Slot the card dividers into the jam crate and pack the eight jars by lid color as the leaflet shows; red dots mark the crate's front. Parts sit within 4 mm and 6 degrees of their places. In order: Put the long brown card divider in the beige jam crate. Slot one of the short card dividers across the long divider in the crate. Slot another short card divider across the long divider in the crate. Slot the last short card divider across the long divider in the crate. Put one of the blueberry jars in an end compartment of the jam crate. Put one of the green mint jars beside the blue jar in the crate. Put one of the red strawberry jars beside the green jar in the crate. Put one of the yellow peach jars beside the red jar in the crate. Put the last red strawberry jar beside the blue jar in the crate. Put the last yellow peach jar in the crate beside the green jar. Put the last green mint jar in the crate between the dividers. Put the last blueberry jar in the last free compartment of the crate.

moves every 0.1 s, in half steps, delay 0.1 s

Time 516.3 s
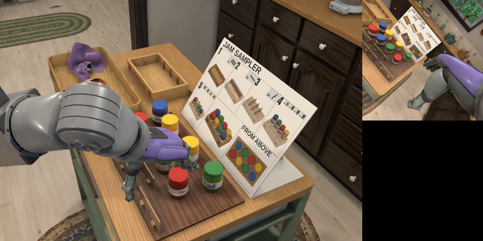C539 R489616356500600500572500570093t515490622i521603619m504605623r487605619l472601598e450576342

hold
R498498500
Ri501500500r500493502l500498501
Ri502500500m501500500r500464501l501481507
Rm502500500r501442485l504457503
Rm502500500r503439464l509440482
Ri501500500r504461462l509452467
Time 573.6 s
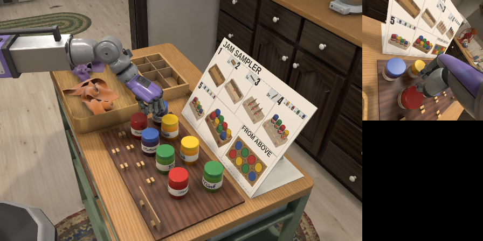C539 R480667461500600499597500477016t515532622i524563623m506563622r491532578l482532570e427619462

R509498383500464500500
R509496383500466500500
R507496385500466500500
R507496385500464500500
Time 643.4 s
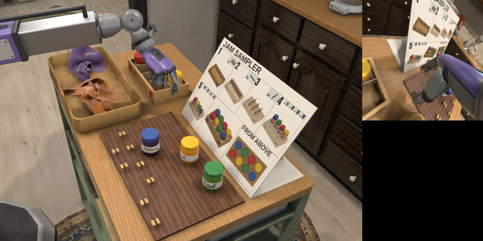C539 R490662492499600500583501444066t515507622i524587623m507588623r491531578l481532570e441614499

R537498389
R539502387
R542502390
R542504392
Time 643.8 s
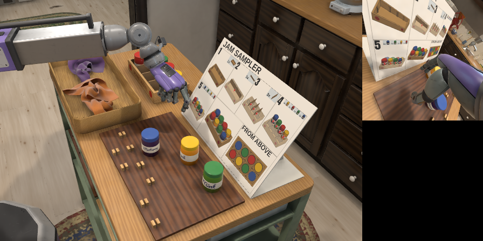C539 R499663469499600500583501444066t515507622i524587623m507588623r491531578l481532570e449615479

R542504394
R540504399
R535506407
R526510422
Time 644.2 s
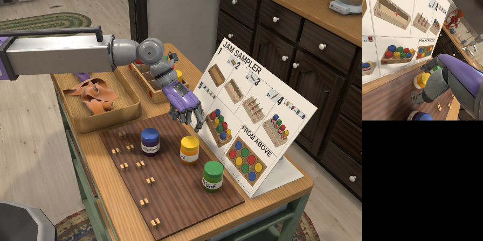C539 R508664448499600500583501444066t515507622i524587623m507588623r491531578l481532570e458616461

R514512447
R506514469
R501510488
hold
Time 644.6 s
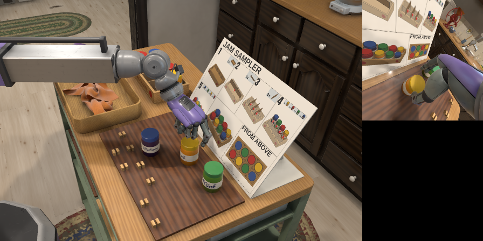C539 R510667440499600500583501444066t515507622i524587623m507588623r491531578l481532570e460618454

hold
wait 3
R496498504
hold
hold
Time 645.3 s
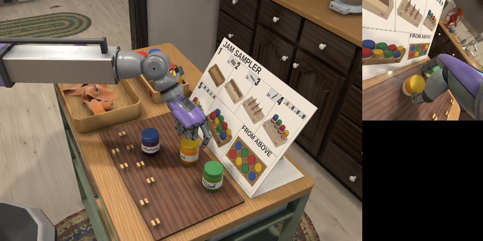C539 R510667440500600500583500444066t515507622i524587623m507588623r491531578l481532570e460618455

hold
R494506500t500502500i499496500m500497500
R490516501t500505500i499492500m500493500
R492522499t500509500i500490500m500490500
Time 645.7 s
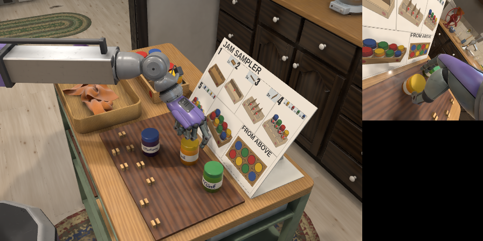C539 R509670440500600500583500444058t515510622i523582623m507584623r491531578l481532570e459620455

R496520498t500510500i500489500m500489500
Rt500508500i500489500m500489500
R496502500t500501500i500499500m500498500
Rt500503499i499498499m500498499r500500499l501500500
